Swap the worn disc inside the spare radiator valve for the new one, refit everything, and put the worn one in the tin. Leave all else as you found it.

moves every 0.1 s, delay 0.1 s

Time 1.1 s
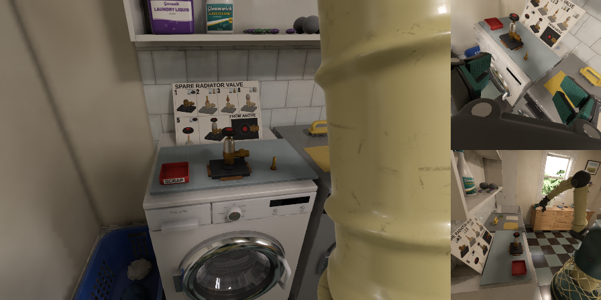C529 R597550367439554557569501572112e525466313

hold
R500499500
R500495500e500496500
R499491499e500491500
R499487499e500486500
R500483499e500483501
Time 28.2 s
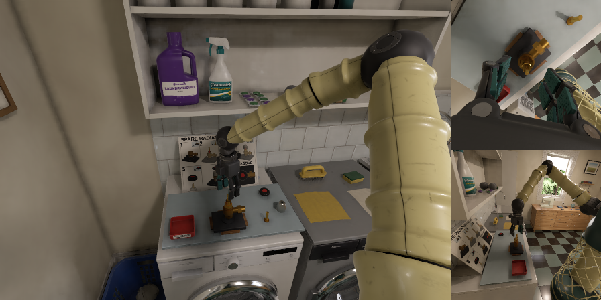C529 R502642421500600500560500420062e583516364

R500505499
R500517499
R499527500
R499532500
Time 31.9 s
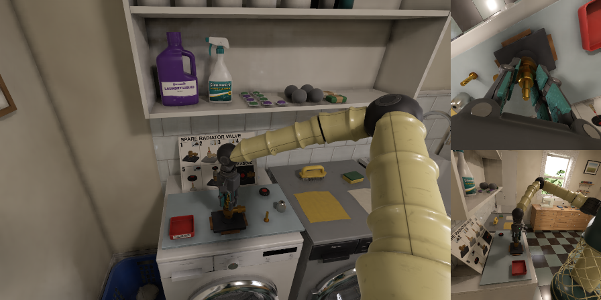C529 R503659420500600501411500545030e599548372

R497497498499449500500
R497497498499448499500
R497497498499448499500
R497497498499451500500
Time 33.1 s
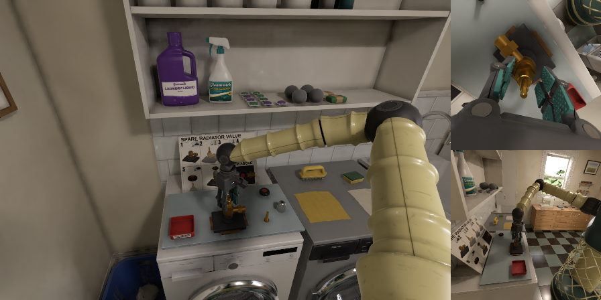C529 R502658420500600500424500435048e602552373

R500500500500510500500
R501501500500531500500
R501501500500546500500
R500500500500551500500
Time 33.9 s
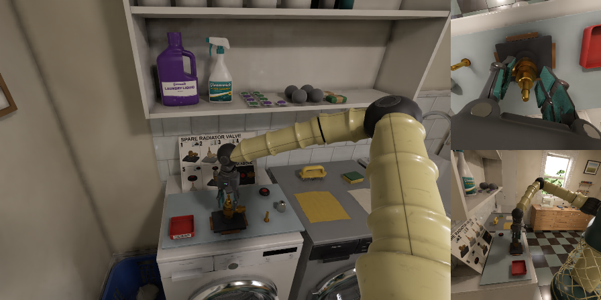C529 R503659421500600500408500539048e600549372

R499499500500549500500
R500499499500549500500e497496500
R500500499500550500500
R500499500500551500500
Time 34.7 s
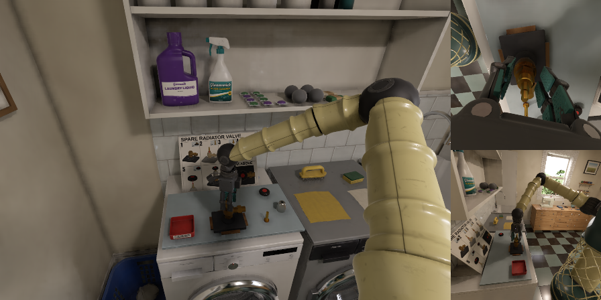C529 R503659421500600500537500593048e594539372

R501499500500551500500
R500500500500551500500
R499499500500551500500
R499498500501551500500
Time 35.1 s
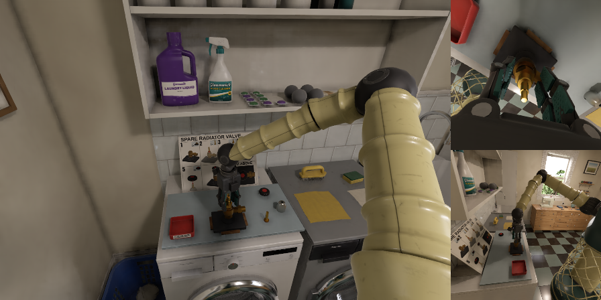C529 R503659420500600500592500539048e589533371

R500499499501552500500
R500500499500553500500e480480497
R500499500500553500500
R499499500500554500500
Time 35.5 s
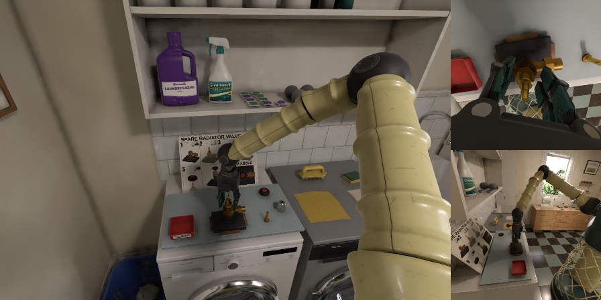C529 R503659421500600500592500460048e582526370

R499499499500554500500
R500499500500555500500
R500499500500548500460
R500499500500527499460
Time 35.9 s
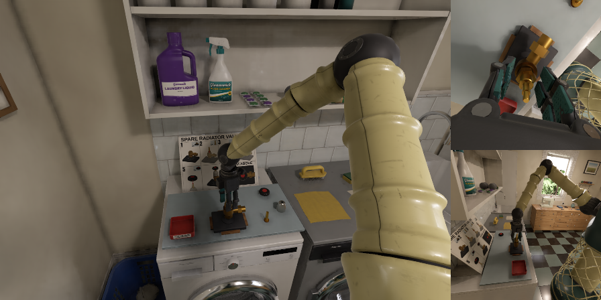C529 R503659421499600500532500405048e572517369

R500499499500508499460
R499499501501501500490
R499499501501500500490
R499499501501499500490
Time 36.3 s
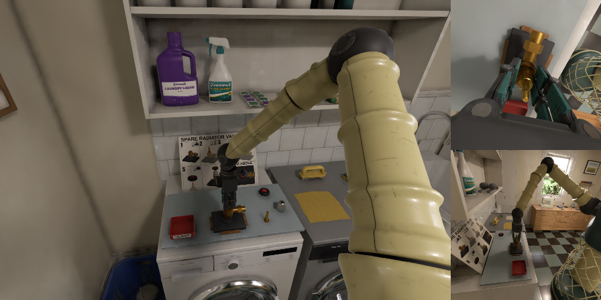C529 R503659420500600500517500401030e567514368

hold
hold
hold
hold
R499498500500476500500
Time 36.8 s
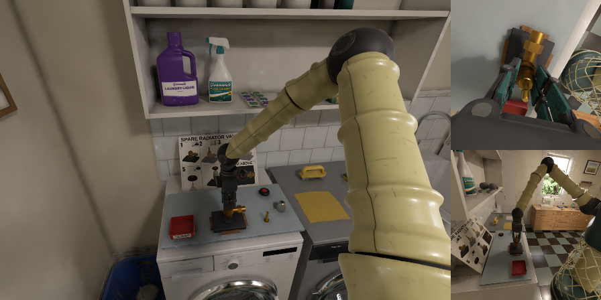C529 R503659420500600500517500402030e567514368

R499497500500452500500
R499496500500444500500
R499495500500445500500
R499495499499446500500
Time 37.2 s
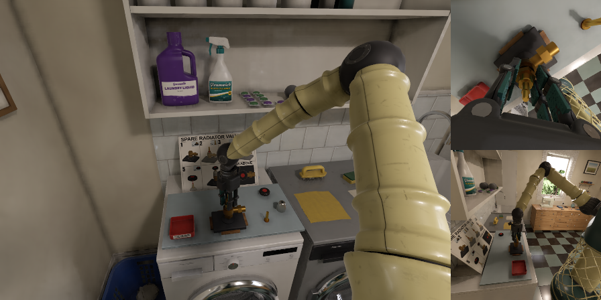C529 R503659420501600500575500434030e576520369

R499495499499446500500
R499496499499447501500e519516502
R500496499499448500500e515515502
R500496498500448500500e516515501
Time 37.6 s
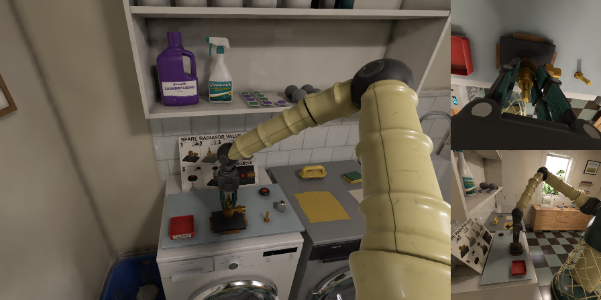C529 R503659420500600500599500510030e585529370

R500496498499448500500
R500496499499449500500
R500496499499449500500
R500496499499449500500e514517501
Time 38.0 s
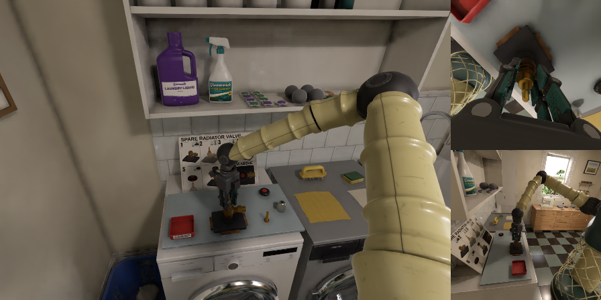C529 R503659420500600500562500578030e591536371

R500497499500449500500e516518500
R501497499499448500500
R501497500499448500500
R500497500500449500500
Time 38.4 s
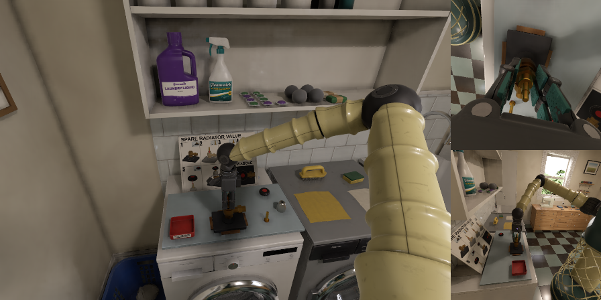C529 R503658420500600500487500599030e596543372

R500497500500449500500
R500497501500449500500
R500497501500449499500
R500497501500450499500
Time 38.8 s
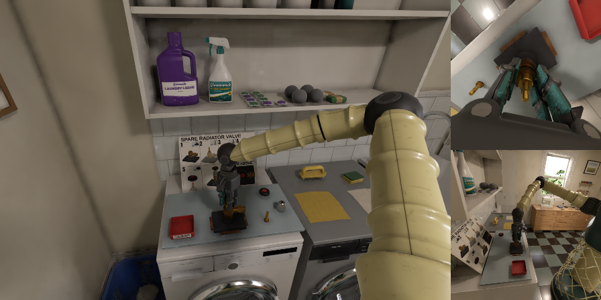C529 R503658420500600500421500561030e599547372

R500497501500451500500
R499497501500451500500
R499498501500451500500
R499498501500451500500
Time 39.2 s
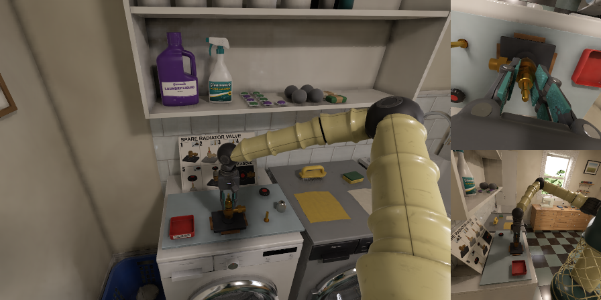C529 R503658420500600500401500490030e601550372

R498498501500451500500
R498498501500466500500
R498498501500486500500
hold
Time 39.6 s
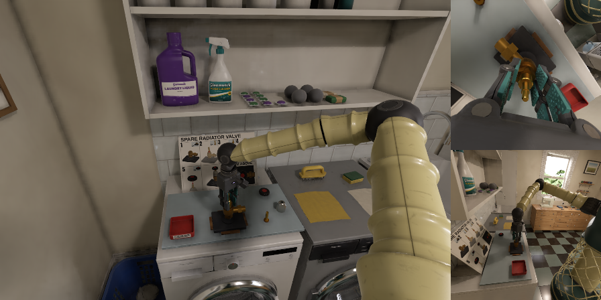C529 R503658420500600499423500436030e601552372

hold
R498498501501501500518
hold
hold
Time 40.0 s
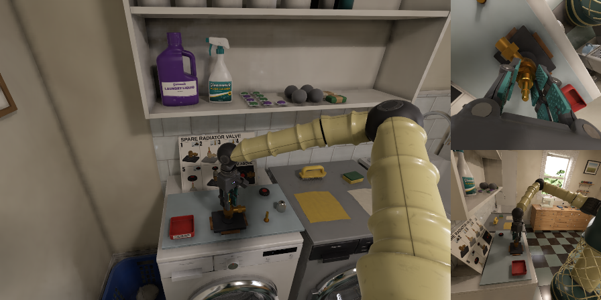C529 R503658421500600500424500435035e602552372

R499500499500500500500
R499500499500506500500
R500500499500525500500
R500501499500542500500
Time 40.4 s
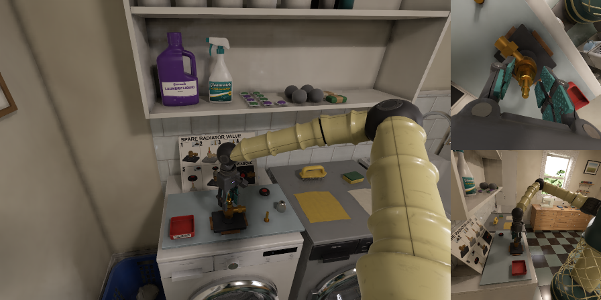C529 R503658421500600500418500443048e601551372

R499501499500549500500
R500501499500549500500
R500501499501549500500
R500500499501549500500
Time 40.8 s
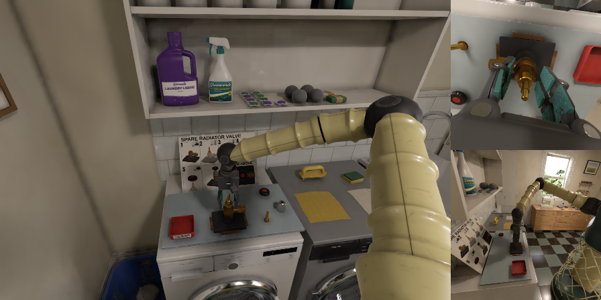C529 R503659421500600500401500513048e600549372

R499499500500549500500
R499499500500550500500
R500500499500551500500
R500499499500551500500
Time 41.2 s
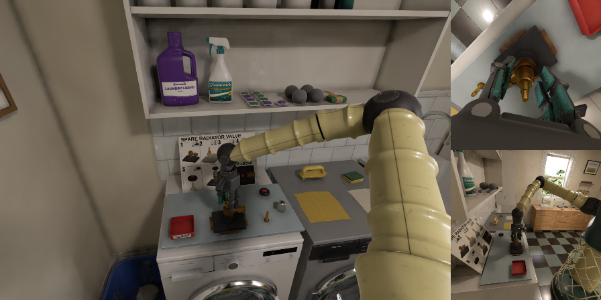C529 R503659421500600500438500578048e598546372

R500499500500551500500e486479499
R499499500501552500500
R499498500501552500500
R500499499500551500500e490486498
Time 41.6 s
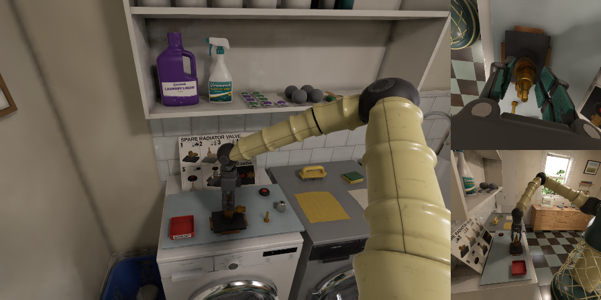C529 R503659421500600500513500599048e594539372

R500499500500551500500
R500500500500551500500
R499499499501551500500
R500498499501552500500
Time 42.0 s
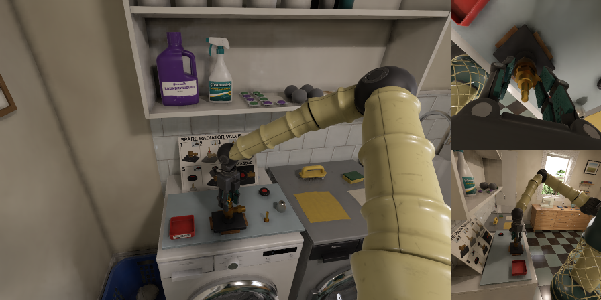C529 R503659421500600500579500561048e589533371

R500499499500553500500
R500499500500553500500e480481497
R499499500500553500500
R499499499500554500500
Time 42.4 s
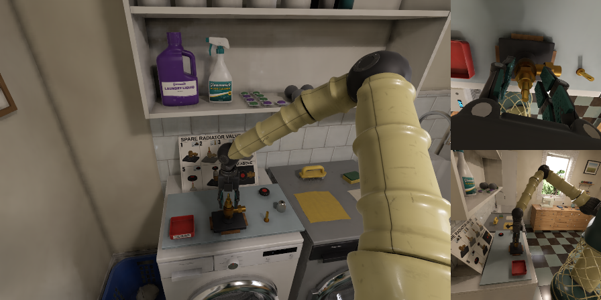C529 R503659421500600500599500484048e581525370

R500499499500555500500
R500499500500556500500
R500499500501556500500e466477494
R500499500501550500460
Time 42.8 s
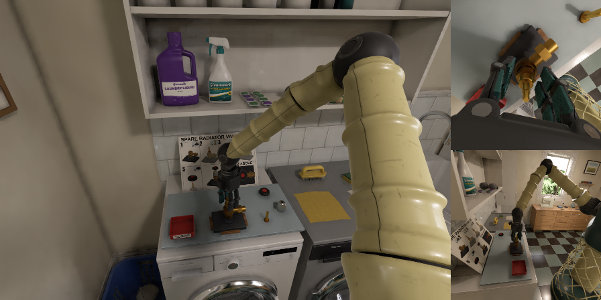C529 R503659421499600500552500415048e571516368

R499498499500530500460
R500499499500510499460
R500500501500501500470
R500500501500499500500
